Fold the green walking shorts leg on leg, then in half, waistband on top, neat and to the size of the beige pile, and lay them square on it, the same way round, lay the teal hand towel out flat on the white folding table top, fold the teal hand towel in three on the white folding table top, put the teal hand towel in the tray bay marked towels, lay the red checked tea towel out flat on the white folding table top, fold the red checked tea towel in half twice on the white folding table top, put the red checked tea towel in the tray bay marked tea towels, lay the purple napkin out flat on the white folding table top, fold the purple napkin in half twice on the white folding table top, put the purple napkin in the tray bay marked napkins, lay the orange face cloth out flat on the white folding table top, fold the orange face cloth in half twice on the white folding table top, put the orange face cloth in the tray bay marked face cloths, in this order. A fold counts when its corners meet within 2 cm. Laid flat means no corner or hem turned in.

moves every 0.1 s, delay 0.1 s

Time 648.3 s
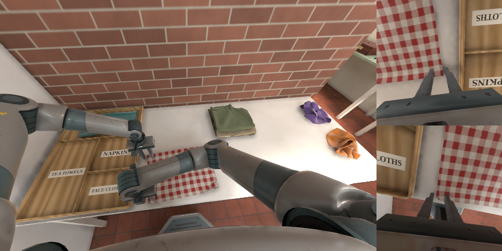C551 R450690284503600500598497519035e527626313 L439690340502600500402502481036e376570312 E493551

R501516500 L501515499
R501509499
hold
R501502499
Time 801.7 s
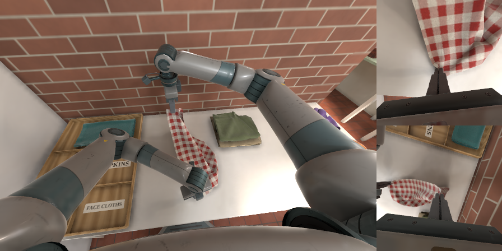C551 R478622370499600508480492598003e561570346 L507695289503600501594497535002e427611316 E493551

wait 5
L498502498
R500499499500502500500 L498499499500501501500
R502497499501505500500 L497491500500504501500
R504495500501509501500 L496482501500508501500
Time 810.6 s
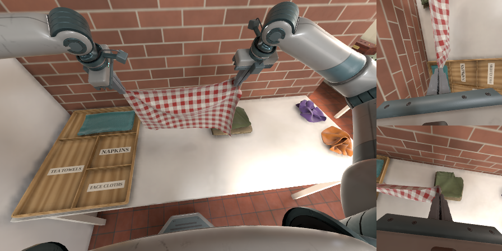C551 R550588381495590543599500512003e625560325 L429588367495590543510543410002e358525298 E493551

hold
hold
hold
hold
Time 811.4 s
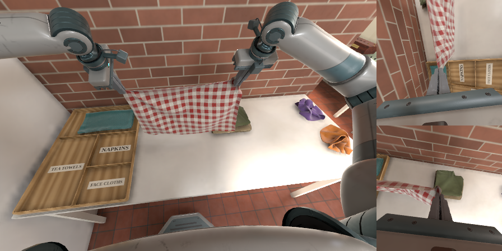C551 R551589380495591542599500512003e626560322 L429589366495590543510543410002e359524295 E493551

hold
hold
hold
hold
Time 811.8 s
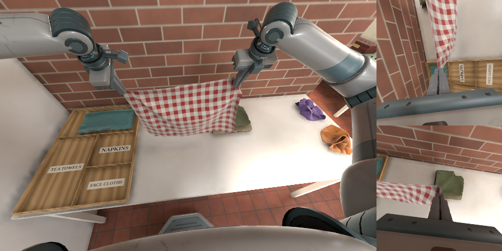C551 R551589380495591542599500512003e626560321 L429590366495591542510542410002e360524294 E493551

hold
hold
hold
hold
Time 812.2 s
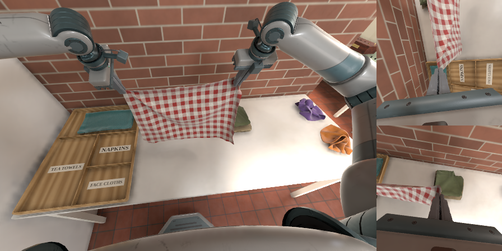C551 R551589380495591542599500512003e626560322 L429589366495591542510542410002e359524294 E493551

hold
hold
R499499500500501500500 L498499503
R497500503 L496500509500501501500
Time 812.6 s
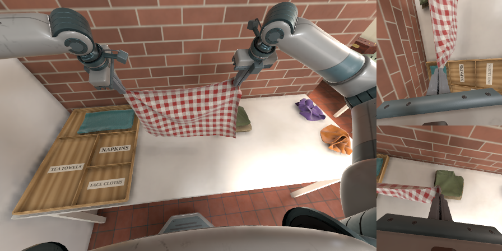C551 R551589380495591542599500512003e626560322 L429589366495591542510542410002e359524294 E493551

R495500507500502501500 L493501517500502501500
R493499510499503501500 L491501522500503501500
R492499511499504502500 L490501525500504501500
R492499512 L490500525500504501500
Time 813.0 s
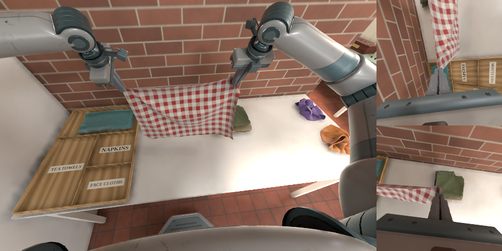C551 R549589382496591541600501509003e625560323 L427590372495591542508542410002e360525295 E493551

R493499512500504502500 L490499524500504502500
R493500512 L490498524500503502500
R492500512500504502500 L490498525500503502500
R492500513500504502500 L489498525499503502500
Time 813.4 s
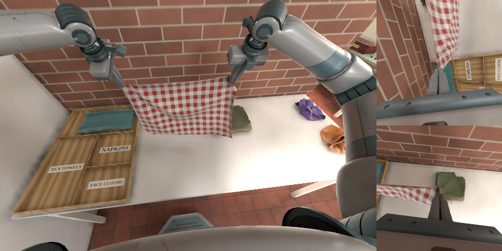C551 R547589386495591541600503506003e622560325 L424590380495591541504541409002e361526297 E493551

R493500511 L491499522500503501500e508500509
R494500509500502501500 L492499518500503501500e507500507
hold
R499499501500501500500 L498498505
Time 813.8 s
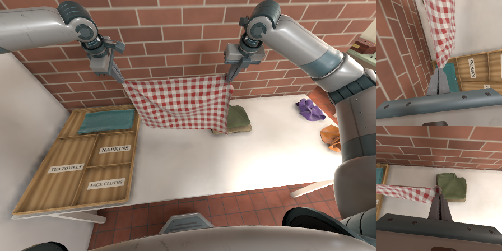C551 R545590390495591541600504502003e618561328 L421590387496591541500541409002e364527299 E493551

hold
R500499499
hold
hold
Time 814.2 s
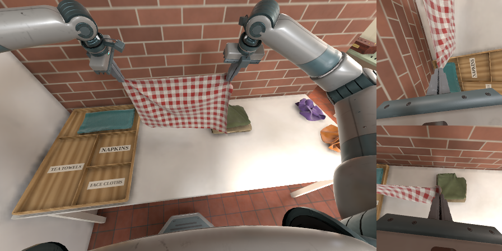C551 R544590390495591541600504502003e618561328 L421590388496591541500541409002e364526300 E493551

hold
L500499498
hold
hold
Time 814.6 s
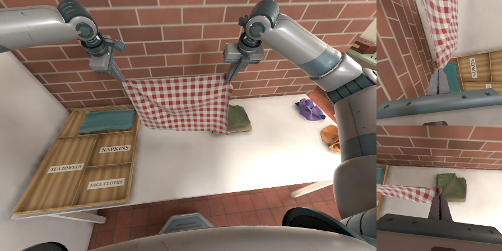C551 R544590391495591541600504502003e618561328 L421590388496591541500541409002e364526300 E493551

hold
R501507489498500500500 L501508490498500500500
R501518479496500500500 L502518479496500500500
R502531466494500500500 L503531465494500499500
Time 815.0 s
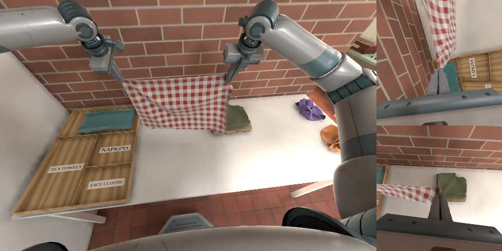C551 R544592388495592539600504502003e618562327 L421592386496592539500539408002e363527299 E493551

R503540458492500499500 L505539455492500499500
R504546451491500499500 L506546448491500499500
R504549448491500499500 L507550445491500499500e490519494
R505550446490501499500e514522484 L506554445491500499500e490521495
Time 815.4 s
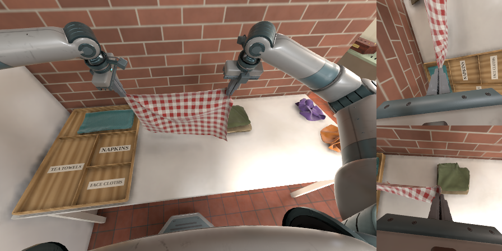C551 R545603377496594533600503502003e621567325 L423603374496594533500533406002e360531297 E493551

R506551446490501499500e515521483 L506555445491500499500e491523495
R507551445491500499500 L505557447491500499500e491526496
R508553444492500499500 L504558449492500499500e492528496
R507555443493500499500 L505557448492500499500e493529497
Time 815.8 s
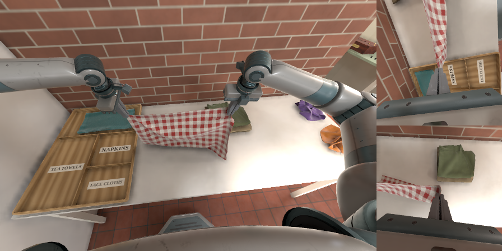C551 R547620361497597524600503501003e626573319 L424621358497597524501524403002e357538295 E493551

R507558443493500499500 L507556448492500499500e495530498
R505559444493500499500 L508555448493500499500e497531499
R505559444493500499500 L508555449493500499500e498531500
R505556447493500500500 L506554450493500499500
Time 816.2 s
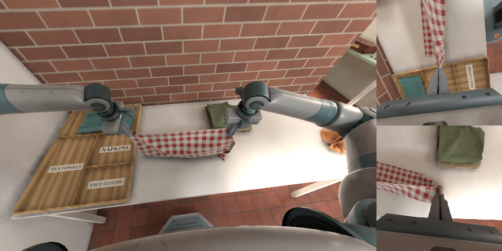C551 R549637344498599517600501501003e631581312 L426638342498599517501517401002e355546295 E493551

R506554448493500500500 L504553450493500499500
R506550451493500500500 L503550450493500499500
R505546454494500499500 L503545453494500499500
R504543458 L503541457
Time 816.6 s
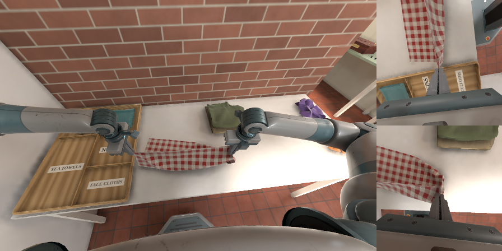C551 R551655328499600509600501501003e634590305 L428655327499600510501510400002e354557294 E493551

R504543461497500500500 L503540461
R504542463498500500500 L504540463498500500500
R504540465 L506539463e504529498
R504537465499500500500 L506538464e504528498
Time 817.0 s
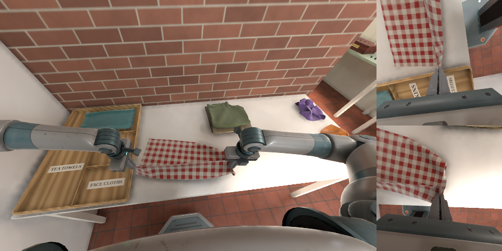C551 R552670315499600506600501501003e636598297 L429670314499600506501506400002e354569292 E493551

R504535465499500500500 L505537464499500500500
R504533465 L505536465
R504532467499500500500 L505533466
R505530470 L505530468499501499500
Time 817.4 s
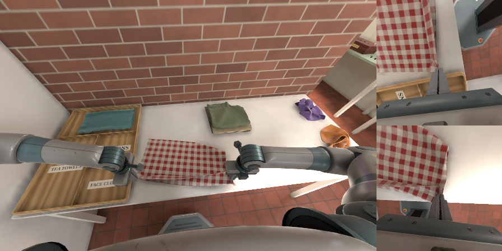C551 R553680306499600505600501501003e637602292 L430680304499600505501505400002e355576291 E493551

R505528472499500500500 L505527471
R505523477 L503523476498500500500
R504518482499500500500 L502518482
R503511488 L501511489499500500500
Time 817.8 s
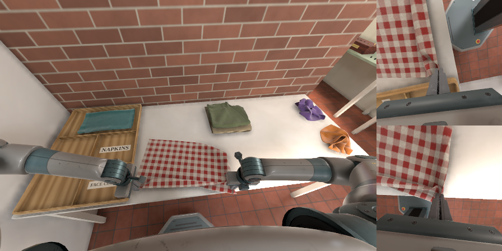C551 R555690297499600504600501501003e638607285 L432689295499600504501504400002e356586289 E493551

R502506493e500500500
hold
hold
hold
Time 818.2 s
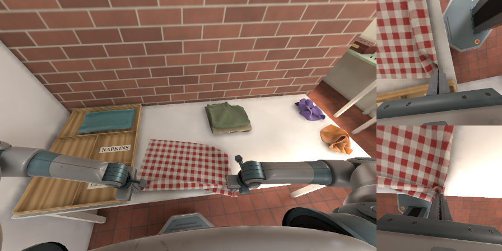C551 R555691296499600504600501501003e638607285 L432691294500600504501504400002e356587288 E493551

hold
R505499501 L506499497
R510498504 L513499494
R517496507 L521499491
R522495508 L526498489
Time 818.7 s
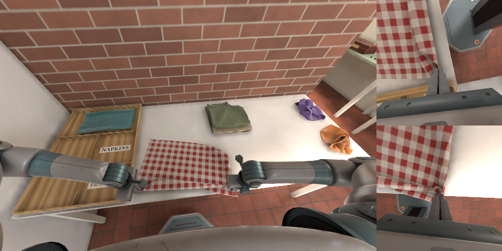C551 R557691297499600503600500501003e640604284 L434691293500600504501504400002e358589290 E493551

R521496508 L526497490e520513516
R518497506 L522497491e518510515
L515498494
R506499501
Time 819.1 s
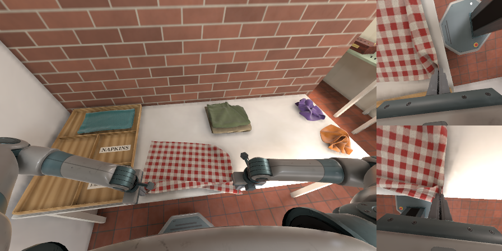C551 R562690299499600503600501501003e643600283 L441690291499600504501504400002e363592293 E493551

hold
hold
hold
hold
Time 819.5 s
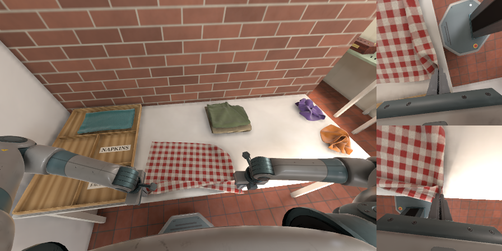C551 R564690299499600503600501501003e644599282 L443690290500600504501504400002e364593294 E493551

R505498500500500500515 L501498494500500500516
R509495501500500500524 L501496489500500500525
R509486503499500500500 L500490488499500500500
R505475505498500500505 L499483490498500500505
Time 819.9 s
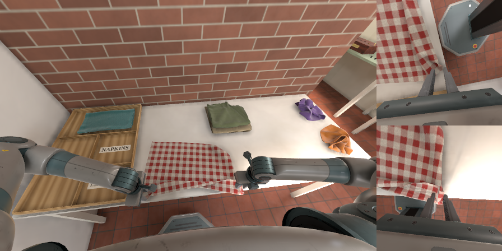C551 R566689300499600503600501501027e645598281 L443690288500600503501503400027e364593294 E493551

R500468510498499499500 L499479493498499500500
R496467515497497499500 L499480496497498499500
R494473518498491499500 L499485497498495499500
R492480519499484500500 L499489499499492500500
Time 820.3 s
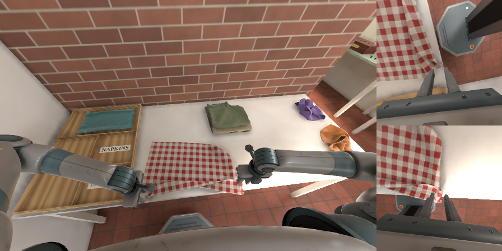C551 R566679304500600501600500504032e646593284 L443683287500600501503501400032e363590294 E493551

R489486519499479500500 L499493499500490500500
R486488521500477500500 L499494499500489500500
R482490522500476500500e483501527 L500495500500488500500
R478491522500476500500 L500495502500488500500
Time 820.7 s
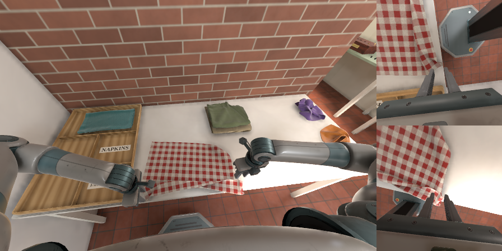C551 R563676310500600500597500524032e644592289 L443681287500600501513501401032e362590293 E493551

R475492522500476500500 L499496502500488500500
R473493522500476500500 L499497502500488500500
R470494522500476500500 L499497502500487500500
R468494521501476500500 L499497502500487500500
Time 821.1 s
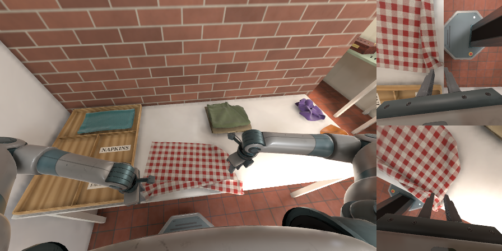C551 R555674317500600499587501549032e638593297 L443681287500600500526500403032e361591292 E493551

R466494519501476500500 L498497503500488500500
R466494519501476500500 L498497503500488500500
R464495519500476500500 L498497503500488500500e498497499
R464495520500476500500 L499497503500488500500
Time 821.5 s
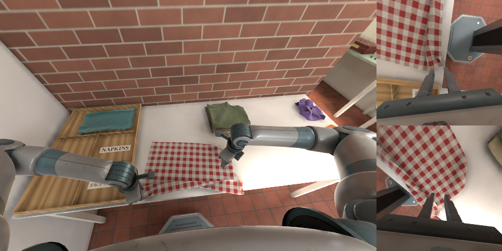C551 R545672323500600500572500570032e629596307 L442680288500600500538500408032e361591291 E493551

R463496519500476500500 L499498503500488500500
R463497519500476500500 L499498503500488500500
R461497519501476500500 L499499502500488500500
R460497520501476500500 L500499502500488500500
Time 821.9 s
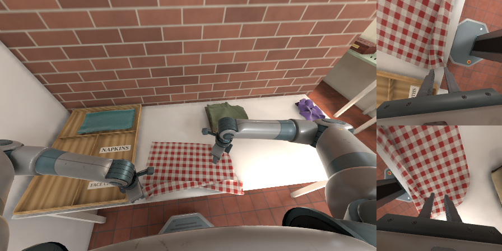C551 R532672330500600499548501587032e615597318 L442679290500600500552500414032e360592290 E493551

R459496520501476500500 L500499502500488500500
R460496519500476500500e460495527 L500499502500488500500
R461496518500476500500e461494526 L500498502500488500500
R465498517500477500500e464494522 L500498501500488500500
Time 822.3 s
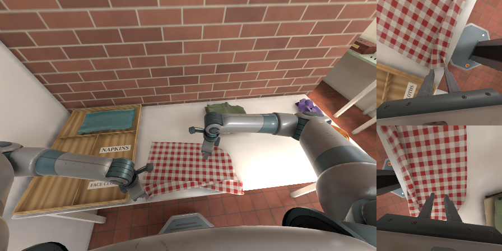C551 R519671337500600500524500597032e603597327 L442679291500600500562500422032e360593289 E493551

R474498512501483500500 L500498501501491500500
hold
hold
R499499500500499501500
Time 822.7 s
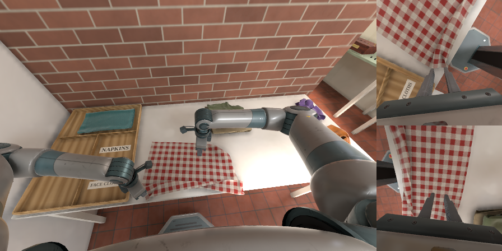C551 R513670340501600500510500600032e597595330 L442679291500600500568500427032e360593288 E493551

hold
hold
hold
R490500505500493500500 L500500499500496500500
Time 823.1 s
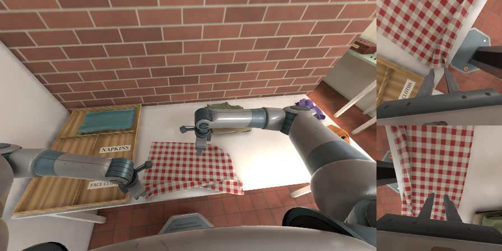C551 R513670340500600500509500600032e597595330 L442679291500600501568500427032e360593288 E493551

R480500510500485500500 L500500498500493500500
R471500515500479500500 L500500498500490500500
R467500516500477500500 L500499499500489500500
R465500517501476500500 L500499499500488500500
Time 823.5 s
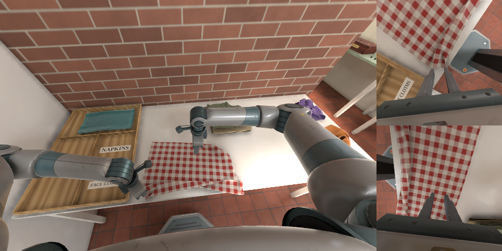C551 R506671344500600499491501600032e589594334 L442679291500600500575500433032e360594287 E493551

R464500517501476500500 L501499499500488500500
R465500516501476500500 L501499499500488500500
R465500516500476500500 L501499499500489500500
R464501515500476501500 L501499499500489500500
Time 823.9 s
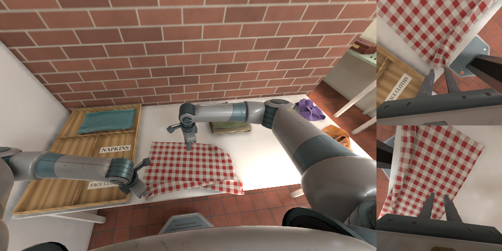C551 R496671349500600500469500595032e581593337 L442679291500600500582500442032e360595286 E493551

R463503515500476501500 L500499499500489500500
R463503515501476501500 L500500499500488500500
R463502515501476500500 L500500498500488500500
R464502514501476500500 L501500498500488500500
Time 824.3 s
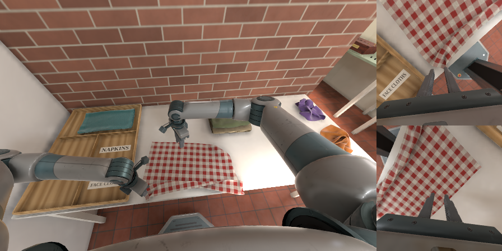C551 R484672353500600499445501584032e569592339 L442679291500600500588500453032e359596285 E493551

R464503514501476500500 L501500499500488500500e500501499
R464503514501476501500 L501499499500489500500
R463504515501476501500 L501499499500489500500
R463504514500476501500 L502498499500489500500
